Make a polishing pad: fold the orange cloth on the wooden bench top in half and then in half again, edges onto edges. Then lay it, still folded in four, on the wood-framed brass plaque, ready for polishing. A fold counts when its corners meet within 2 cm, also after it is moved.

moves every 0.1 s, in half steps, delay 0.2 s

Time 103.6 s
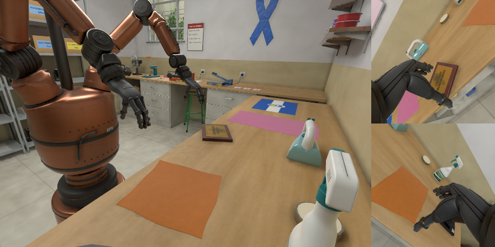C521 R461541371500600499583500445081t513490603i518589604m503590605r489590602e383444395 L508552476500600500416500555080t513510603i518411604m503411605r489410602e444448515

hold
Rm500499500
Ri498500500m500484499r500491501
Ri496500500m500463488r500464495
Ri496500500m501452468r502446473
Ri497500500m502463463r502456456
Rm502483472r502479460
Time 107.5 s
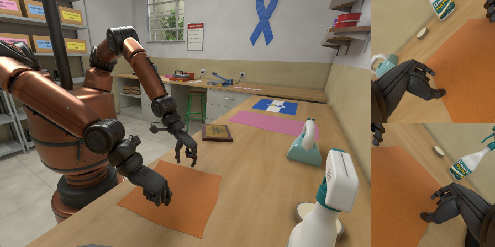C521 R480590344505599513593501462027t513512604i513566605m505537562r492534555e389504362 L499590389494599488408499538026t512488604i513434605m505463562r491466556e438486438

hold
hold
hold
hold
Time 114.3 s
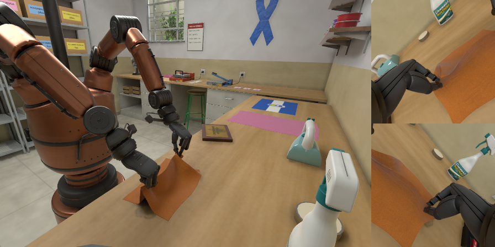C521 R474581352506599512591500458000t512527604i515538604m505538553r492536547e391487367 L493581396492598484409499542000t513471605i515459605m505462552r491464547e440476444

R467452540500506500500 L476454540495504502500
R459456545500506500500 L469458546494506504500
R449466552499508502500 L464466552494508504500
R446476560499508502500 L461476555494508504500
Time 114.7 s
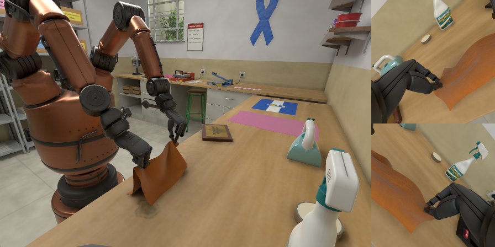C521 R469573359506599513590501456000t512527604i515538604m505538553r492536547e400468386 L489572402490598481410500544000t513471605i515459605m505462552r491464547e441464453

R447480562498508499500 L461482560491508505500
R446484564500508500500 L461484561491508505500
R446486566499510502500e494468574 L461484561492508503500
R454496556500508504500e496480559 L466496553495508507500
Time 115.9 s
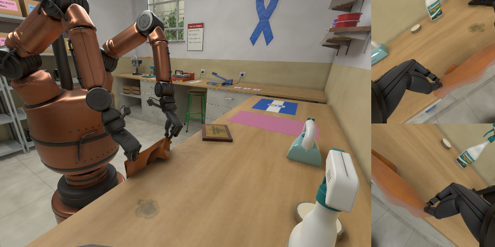C521 R457582380494598521582516446000t512528605i515538604m505538553r492536547e408464407 L483582420469593480418484554000t513471605i515459605m505462552r491464547e457468478

R547540468506500507500 L546540470505500509500
R535528474505500504500e484562441 L535528478504498506500
R518512488e497530481 L517512490
R504502500500500500500e499506497
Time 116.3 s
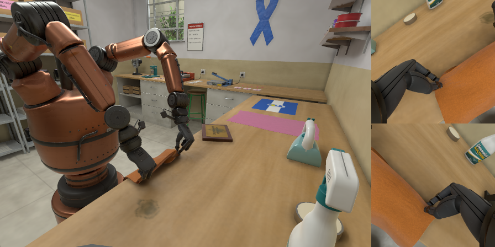C521 R467593372487596525581524447000t512528605i515538604m505538553r492536547e404481384 L494592413462591484419476553000t513471605i515459605m505462552r491464547e464485477

L500498500
hold
hold
hold
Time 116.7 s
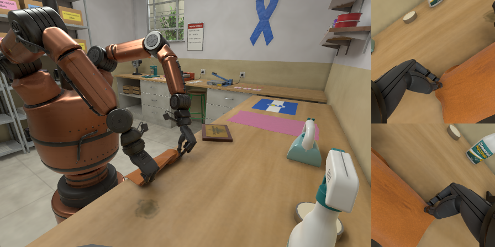C521 R469593372487596525581525447000t512528605i515538604m505538553r492536547e404485381 L495593412462591484419475553000t513471605i515459605m505462552r491464547e464488476

R499498502
hold
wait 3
R494476504499500497500 L494476504499500497500
R488450508496500494500 L488450508496502494500
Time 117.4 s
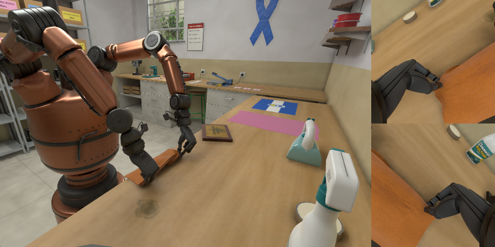C521 R469593372487596525581525447000t512528605i515538604m505538553r492536547e404485381 L495593412462591484419475553000t513471605i515459605m505462552r491464547e464488476

R482432512494500493500 L483432510494502493500
R480424515494502493500 L479426513495500491500
R478424515494500493500 L477424512495500491500
R475426518494500493500 L474426515494500493500
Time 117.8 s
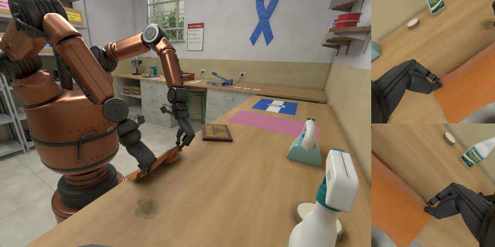C521 R467586373490597523582521446000t512528605i515538604m505538553r492536547e403474386 L494586413464592483419479554000t513471605i515459605m505462552r491464547e462479478

R466432523496500494500 L466434523496500494500
R457440529496500494500 L458440528496502494500
R449450532496500494500e484444578 L451448533496500494500
R447456536496500494500e479450574 L446456535496500494500
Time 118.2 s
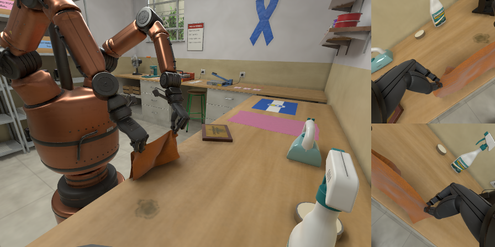C521 R461568377496598519583514445000t512528605i515538604m505538553r492536547e400457398 L488568417471593478417487555000t513471605i515459605m505462552r491464547e455462482

R449462532496500494500e477458564 L449462532498500495500
R458470528497500497500 L458470528497500497500
R476482516 L476482516
hold
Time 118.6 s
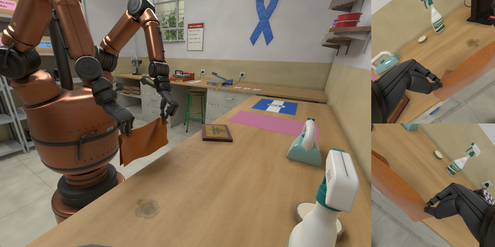C521 R450558384501599516583508445000t512528605i515538604m505538553r492536547e395446415 L477558424475594476417492555000t513471605i515459605m505462552r491464547e446449486

R501500498500500500500 L500500500
hold
R499500502
hold
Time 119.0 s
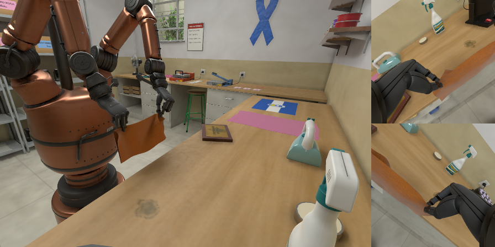C521 R447556386502599516583507445000t512528605i515538604m505538553r492536547e393444418 L474556426476594475417493555000t513471605i515459605m505462552r491464547e444447488

hold
hold
hold
hold
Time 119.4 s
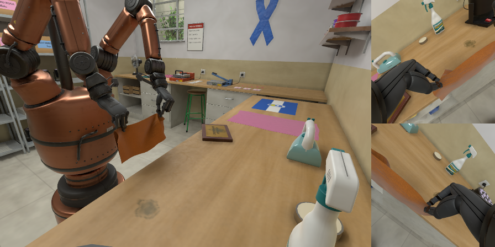C521 R447556386502599516583507445000t512528605i515538604m505538553r492536547e393444418 L473556426476594475417493555000t513471605i515459605m505462552r491464547e444447488

hold
hold
hold
hold
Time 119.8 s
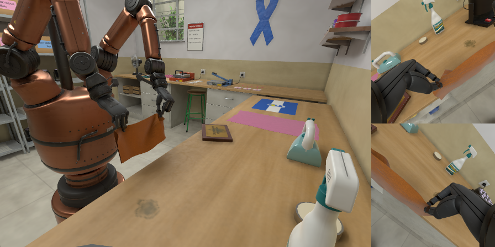C521 R447556386502599516583507445000t512528605i515538604m505538553r492536547e393444418 L473556426476594475417493555000t513471605i515459605m505462552r491464547e444447488

hold
hold
hold
hold
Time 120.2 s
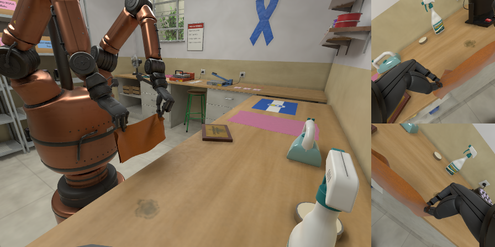C521 R447556386502599516583507445000t512528605i515538604m505538553r492536547e393444418 L473556426476594475417493555000t513471605i515459605m505462552r491464547e444447488

hold
hold
hold
hold
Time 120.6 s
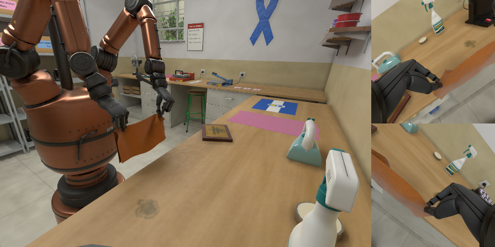C521 R447556386502599516583507445000t512528605i515538604m505538553r492536547e393444418 L473556426476594475417493555000t513471605i515459605m505462552r491464547e444447488

hold
hold
hold
hold
hold
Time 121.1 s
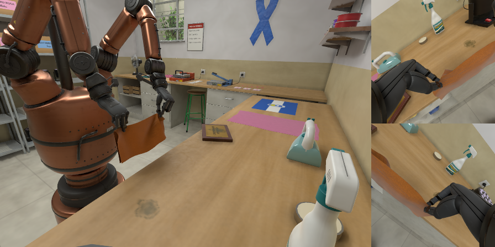C521 R447556386502599516583507445000t512528605i515538604m505538553r492536547e393444418 L473556426476594475417493555000t513471605i515459605m505462552r491464547e444447488

hold
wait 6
R488518508503500499500 L489518506503500497500
R477538514505500498500 L477538514506500496500
R471550516506500496500 L471548516506500496500
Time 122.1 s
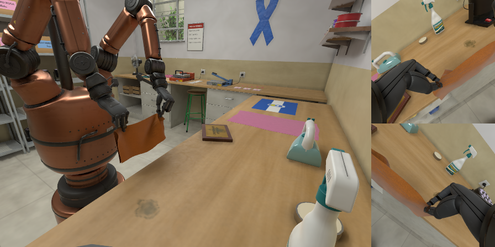C521 R447556386502599516583507445000t512528605i515538604m505538553r492536547e393444418 L473556426476594475417493555000t513471605i515459605m505462552r491464547e444447488

R475554513507502494500 L476554516509502495500e502520449
R487558505508502497500 L491558507510502498500e508530445
R502560494511500500500 L504558495511500500500
R522554483512500503500 L522552483510500502500
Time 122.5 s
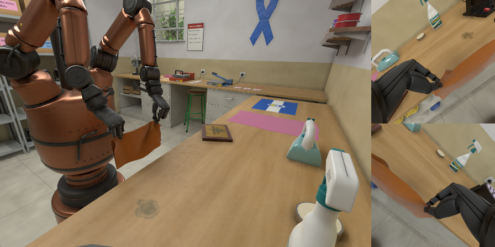C521 R443564389504598519583507445000t512528605i515538604m505538553r492536547e401451421 L469564429478595479417493555000t513471605i515459605m505462552r491464547e444450479

R537544475510502502500 L535544474510500502500
R543536471510502502500e509536439 L543536471510500502500
R546534470510500502500e503536432 L546532470510502502500
R547532468510500502500e499538432 L547532468510502502500
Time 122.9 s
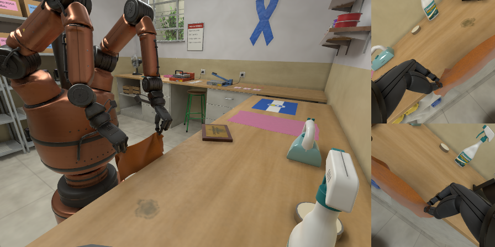C521 R446578387504596528583512445000t512528605i515538604m505538553r492536547e408461413 L473578427478597488417488555000t513471605i515459605m505462552r491464547e448459469

R546532470510502502500e494540432 L545532467510500502500
R546532470509502504500 L547532468508500501500
R546532470509500504500 L546530470507500503500
R543528471507500503500e491552444 L540528472507500503500
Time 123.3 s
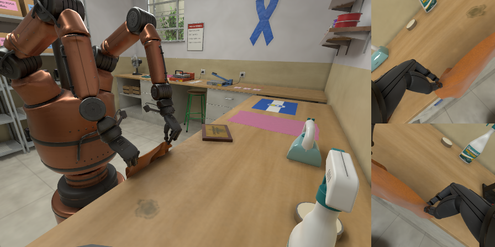C521 R455585381502594534582518446000t512528605i515538604m505538553r492536547e408470398 L481584421476597495418482555000t513471605i515459605m505462552r491464547e451468463

R535524474506502502500e506544481 L534524476507502503500
R521514487e510528498 L520514489
L507504499
hold
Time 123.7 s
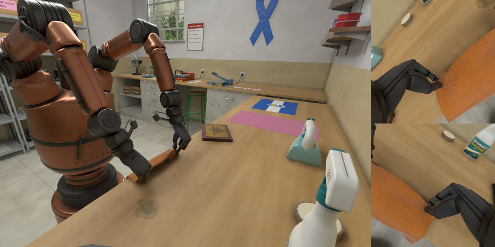C521 R465592374500591540581524446000t512528605i515538604m505538553r492536547e406481386 L492592414473596502419476554000t513471605i515459605m505462552r491464547e454479460

R498498499
hold
hold
hold
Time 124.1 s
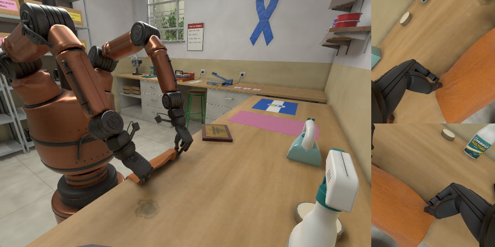C521 R466593373500591541581524446000t512528605i515538604m505538553r492536547e406482386 L493592413473596502419476554000t513471605i515459605m505462552r491464547e455480460

hold
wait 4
Lt502477490i504521488
Lt501485494i502511494m500501503r500501502
Lt500500498i499492500m500502506r500502505
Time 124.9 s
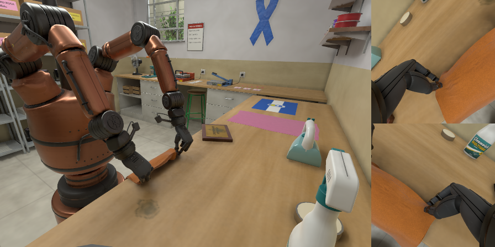C521 R466593373500591541581524446000t512528605i515538604m505538553r492536547e406482386 L493592413473596502419476554000t513471605i515459605m505462552r491464547e455480460

Lt500510499i498481501m500501509r500501505
Lt500512500i498482500m500500507r500501505
Li499486500r500501504
Lt500505501i500495500
